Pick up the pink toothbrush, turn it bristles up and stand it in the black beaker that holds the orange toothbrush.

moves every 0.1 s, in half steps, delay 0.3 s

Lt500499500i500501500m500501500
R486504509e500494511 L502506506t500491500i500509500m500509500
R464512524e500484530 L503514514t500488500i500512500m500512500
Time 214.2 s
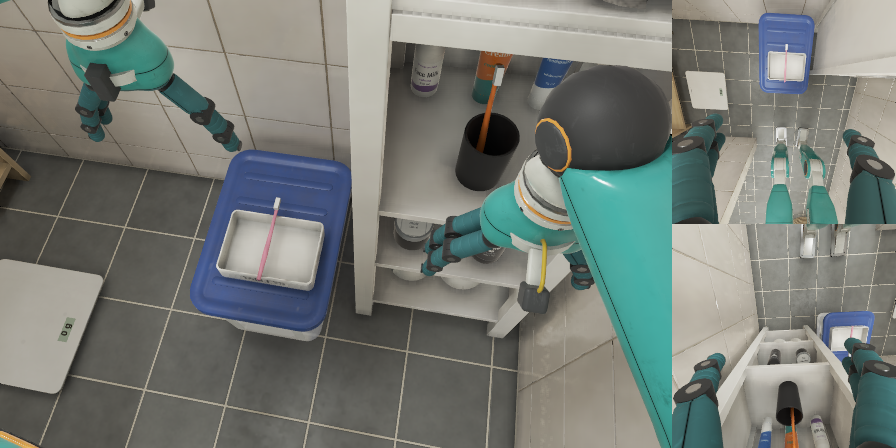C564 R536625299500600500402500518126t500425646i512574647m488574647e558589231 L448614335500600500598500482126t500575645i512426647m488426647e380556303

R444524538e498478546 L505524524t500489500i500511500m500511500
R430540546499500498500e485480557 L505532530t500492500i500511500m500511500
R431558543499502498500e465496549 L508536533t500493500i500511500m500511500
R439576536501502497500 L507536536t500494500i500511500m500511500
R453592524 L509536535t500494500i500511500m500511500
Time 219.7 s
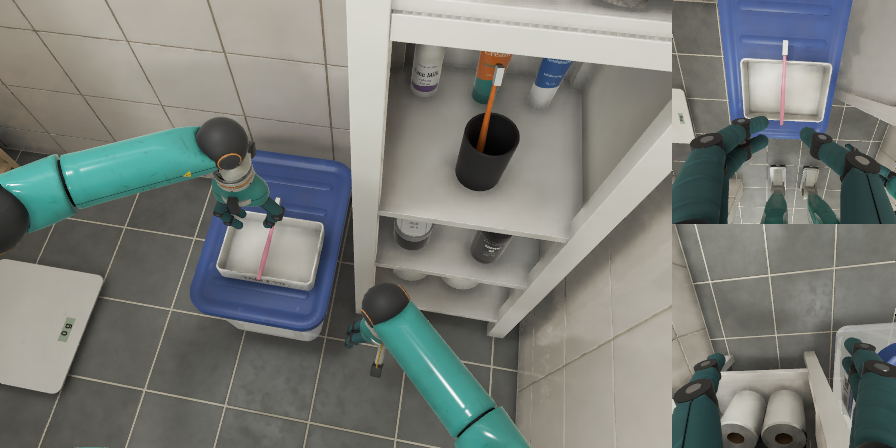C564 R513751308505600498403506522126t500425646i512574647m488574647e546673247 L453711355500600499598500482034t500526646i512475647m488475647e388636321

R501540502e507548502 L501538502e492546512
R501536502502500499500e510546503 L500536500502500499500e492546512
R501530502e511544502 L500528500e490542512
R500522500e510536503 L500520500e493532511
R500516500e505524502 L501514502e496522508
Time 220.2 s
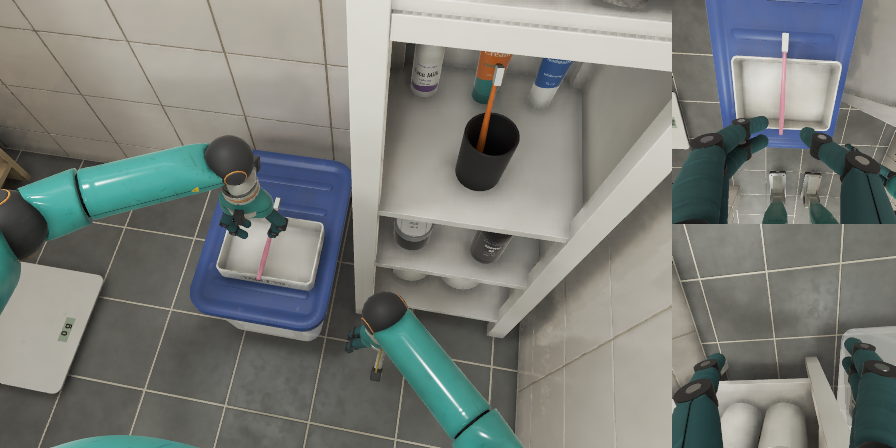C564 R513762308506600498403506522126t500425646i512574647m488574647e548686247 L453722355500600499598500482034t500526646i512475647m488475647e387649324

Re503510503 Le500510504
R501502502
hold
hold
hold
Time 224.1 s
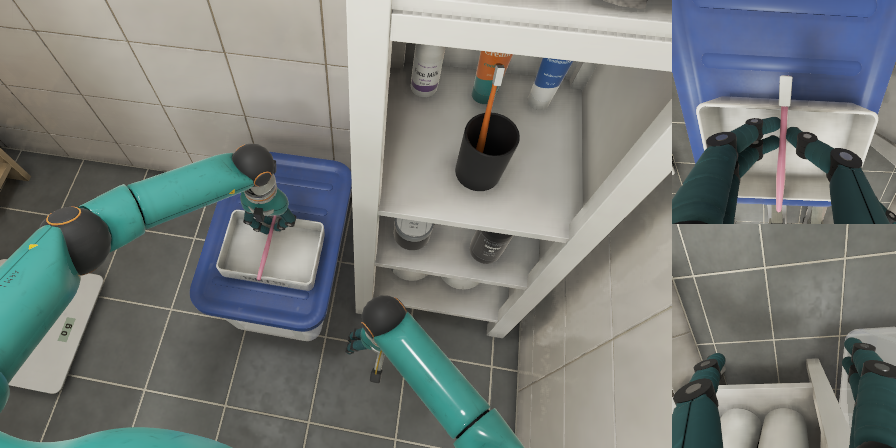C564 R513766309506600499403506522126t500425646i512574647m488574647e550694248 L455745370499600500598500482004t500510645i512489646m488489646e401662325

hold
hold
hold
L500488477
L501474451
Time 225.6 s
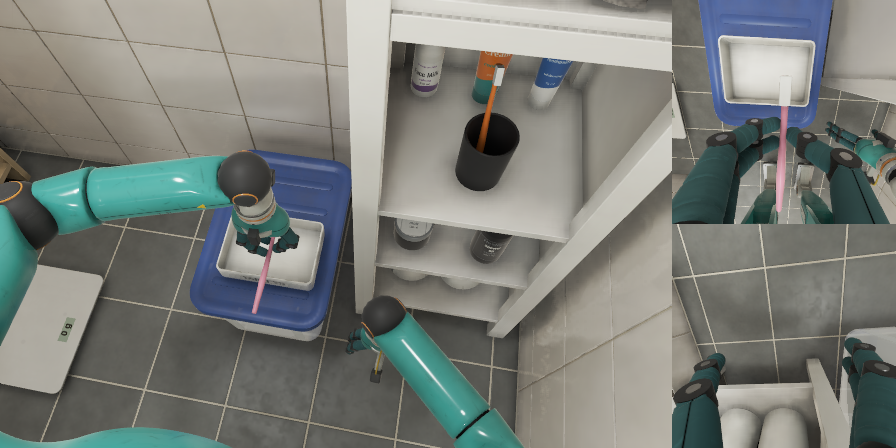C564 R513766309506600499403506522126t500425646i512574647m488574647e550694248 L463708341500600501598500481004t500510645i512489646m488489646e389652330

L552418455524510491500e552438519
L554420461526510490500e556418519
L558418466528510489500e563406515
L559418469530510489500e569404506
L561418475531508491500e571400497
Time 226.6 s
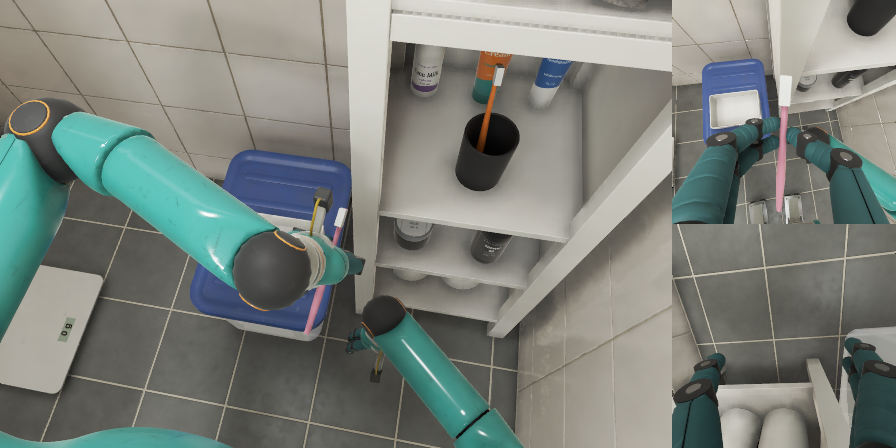C564 R513766309506600499403506522126t500425646i512574647m488574647e550694248 L492663320520586547593498462004t500510645i512489646m488489646e418615334

L568430511537502490500
L568436515538502492500
L570442521536502493500
L573444528536500493500
L573448537536500493500
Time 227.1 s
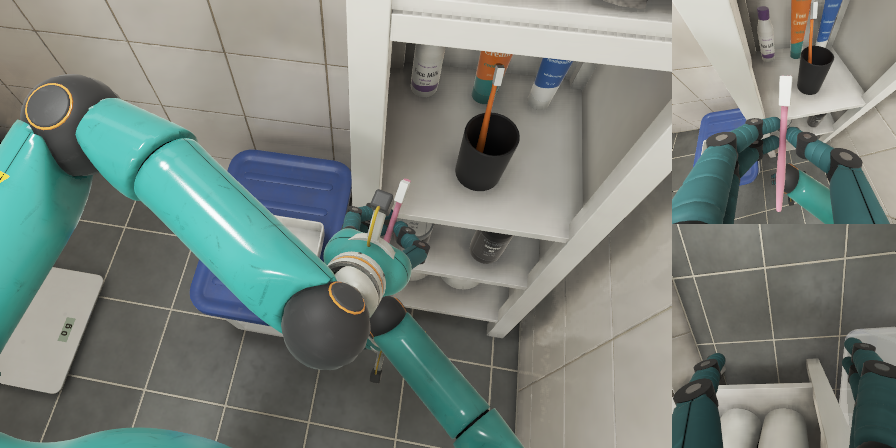C564 R513766309506600499403506522126t500425646i512574647m488574647e550694248 L511642321529564571591503460004t500510645i512489646m488489646e436598325

L574454545537500495500
L575458553537498495500
L576462559537498495500
L573470569533498498500
L569478575532498499500
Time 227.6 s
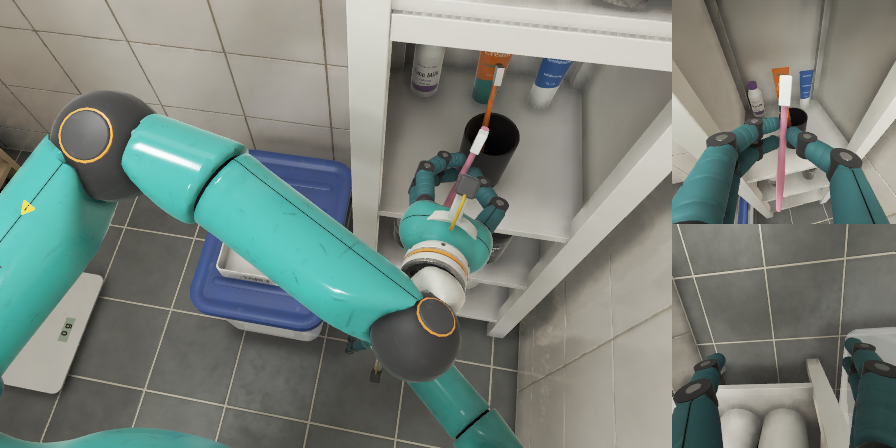C564 R513766309506600499403506522126t500425646i512574647m488574647e550694248 L531627330532535588592511462004t500510645i512489646m488489646e449592314

L558486570525500499500
L543492559519500499500
L530496546513500500500
L520502531509500501500
L509502518
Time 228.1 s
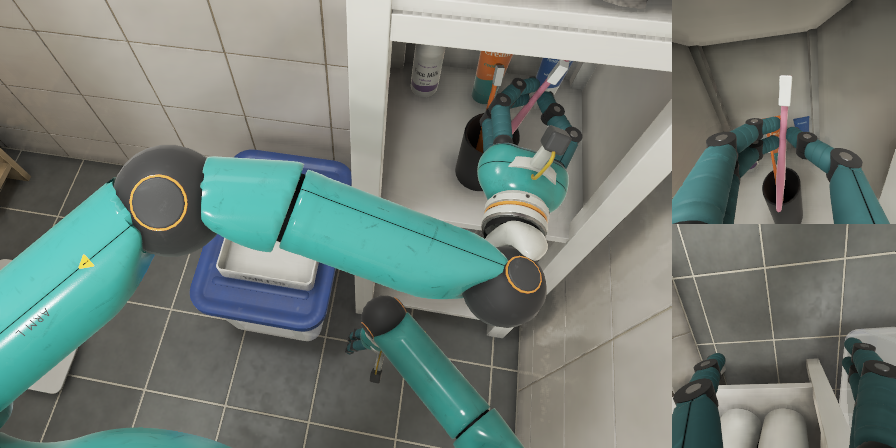C564 R513766309506600499403506522126t500425646i512574647m488574647e550694248 L550618348530507595593520469004t500510645i512489646m488489646e461597304

hold
hold
L500502500
L501506502
L501520508498502501500
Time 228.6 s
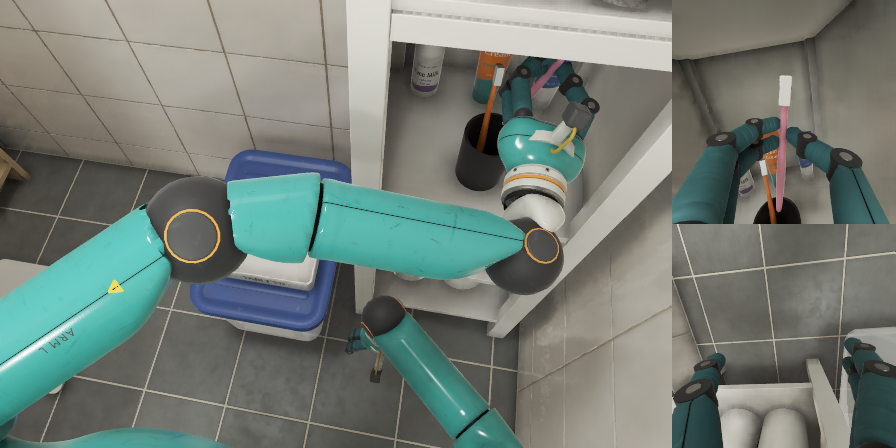C564 R513766309506600499403506522126t500425646i512574647m488574647e550694248 L555617355529500596593522472004t500510645i512489646m488489646e465602300

L500542513
L500568513496504501500
L500588506496504501500e506534500
L499590503496502501500e510534492
L500580500e510534488
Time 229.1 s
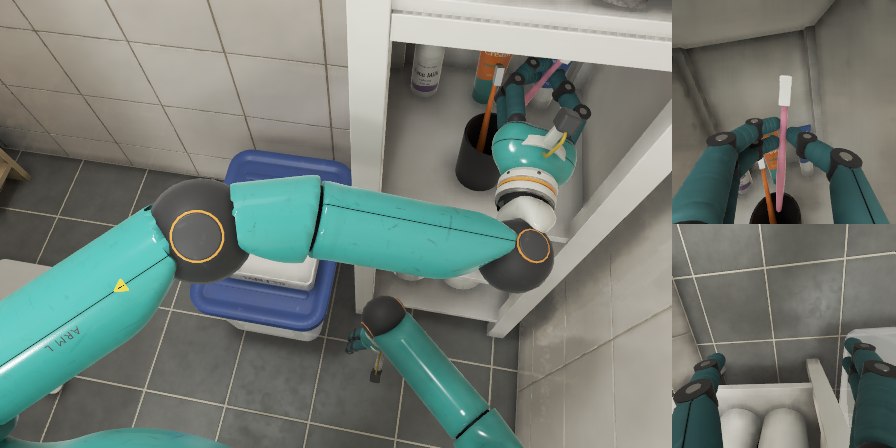C564 R513766309506600499403506522126t500425646i512574647m488574647e550694248 L555624357530501595593523470004t500510645i512489646m488489646e465605301

L500562500e510528486
L500546500e508524488
L500528500
L498520501
hold
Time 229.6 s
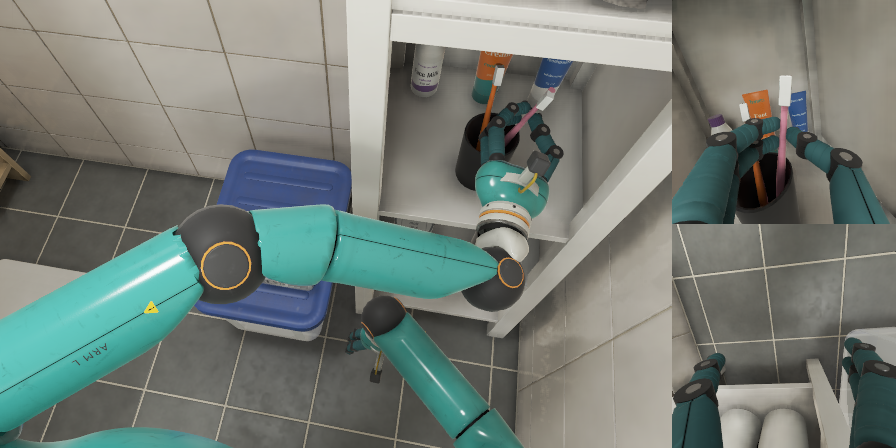C564 R513766309506600499403506522126t500425646i512574647m488574647e550694248 L555645358532503595592523468004t500510645i512489646m488489646e467614299

hold
hold
L502500499t500492496i500507497m500507497
Lt500499500i500501500m500501500
Lt500502500i500498500m500498500
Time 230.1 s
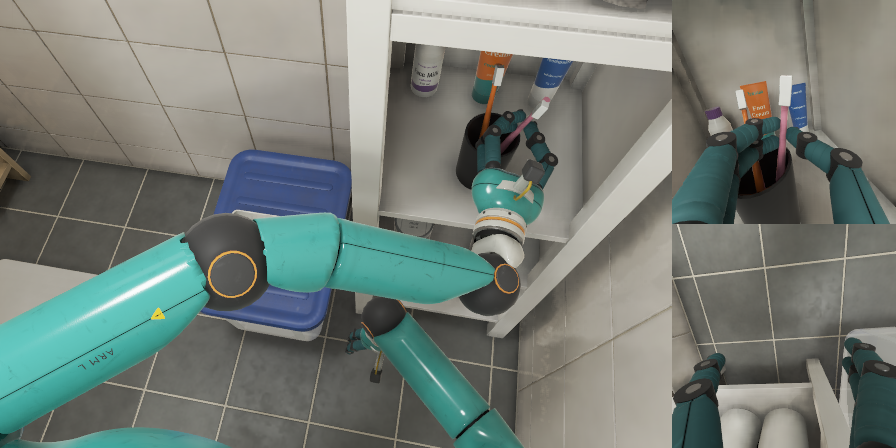C564 R513766309506600499403506522126t500425646i512574647m488574647e550694248 L555648358532504595592523468004t500510645i512489646m488489646e468617298

Lt500503500i500497500m500497500
Lt500503500i500496500m500496500
Lt500509500i500492500m500492500
Lt500510500i500492500m500492500
hold
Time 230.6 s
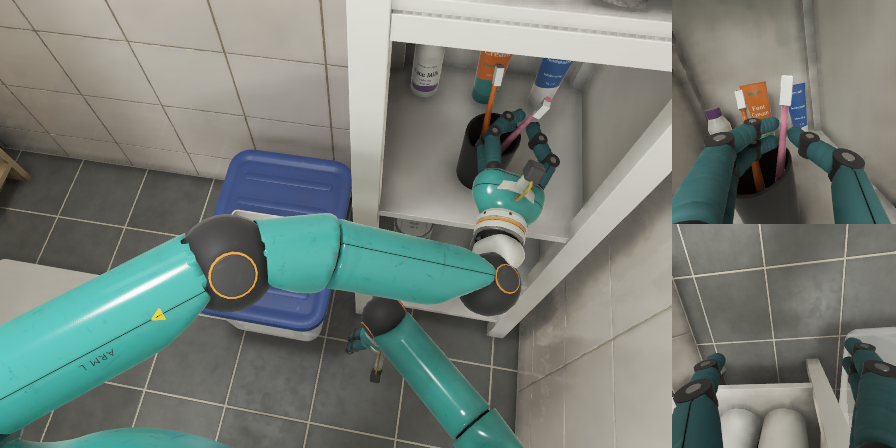C564 R513766309506600499403506522126t500425646i512574647m488574647e550694248 L555648358532504595592523468010t500513645i512486646m488486646e468617298

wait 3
Li500499500
L499500498
L498500494
L492500479
L486500456
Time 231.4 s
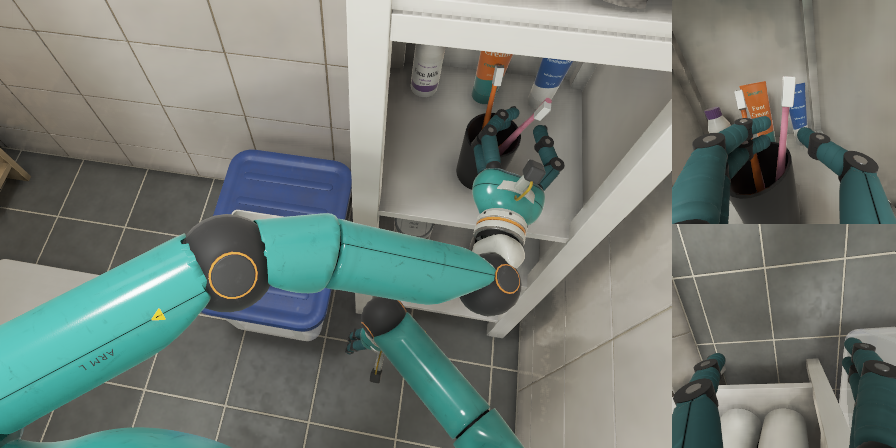C564 R513766309506600499403506522126t500425646i512574647m488574647e550694248 L555648358532504595592523468028t500523645i512478646m488478646e468617298

L477498434
L474496418
L472498414
L474498420
L481498443
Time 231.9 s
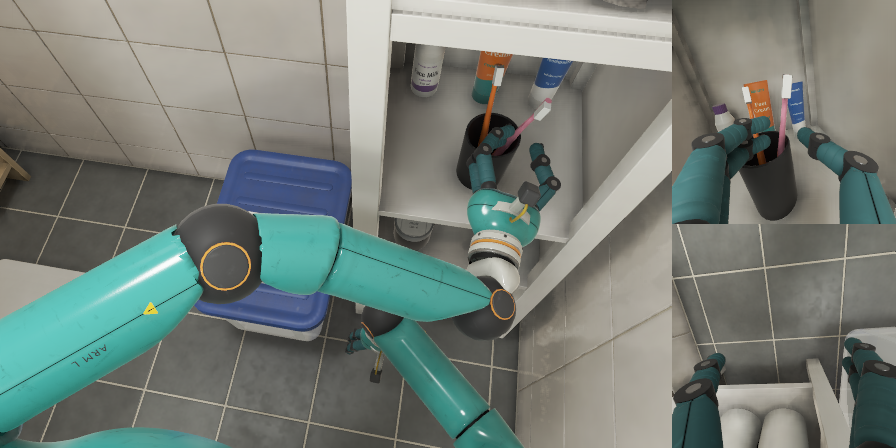C564 R513766309506600499403506522126t500425646i512574647m488574647e550694248 L552648348532503595592523468029t500523645i512477646m488478646e467612299

L492500473
hold
hold
hold
hold
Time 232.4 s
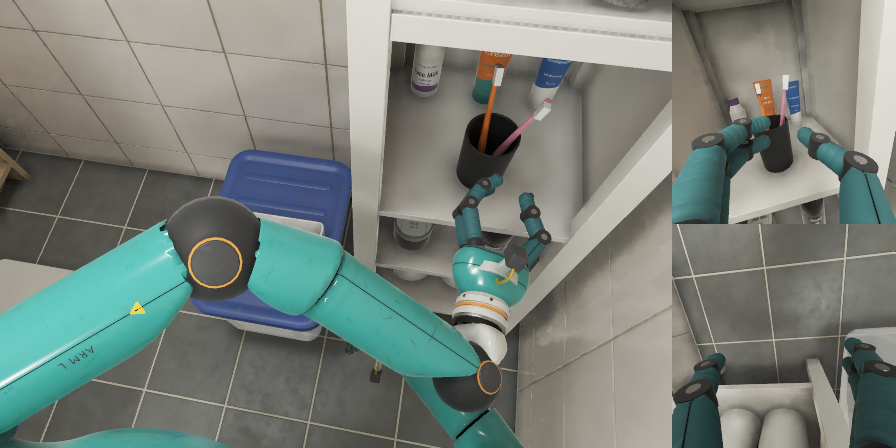C564 R513766309506600499403506522126t500425646i512574647m488574647e550694248 L547648331532504595592523468029t500523645i512477646m488478646e467607297

hold
hold
hold
hold
hold
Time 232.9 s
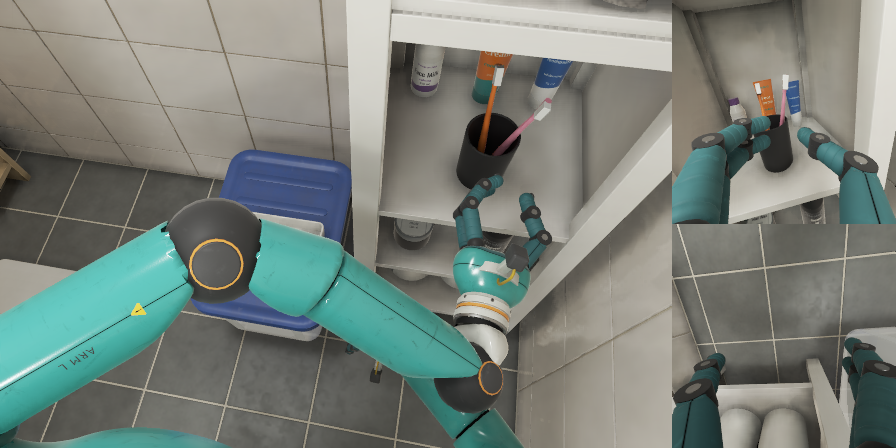C564 R513766309506600499403506522126t500425646i512574647m488574647e550694248 L547648331532504595592523468029t500523645i512477646m488478646e468607297

hold
hold
hold
hold
hold
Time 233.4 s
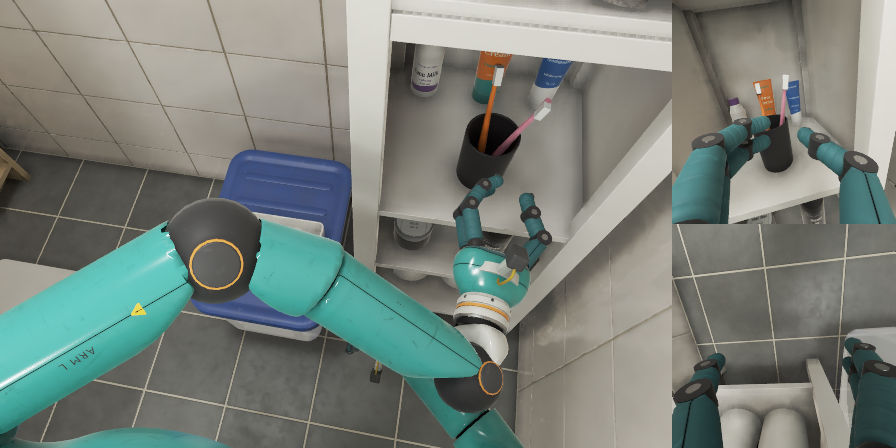C564 R513766309506600499403506522126t500425646i512574647m488574647e550694248 L547648331532504595592523468029t500523645i512477646m488478646e468607297

done
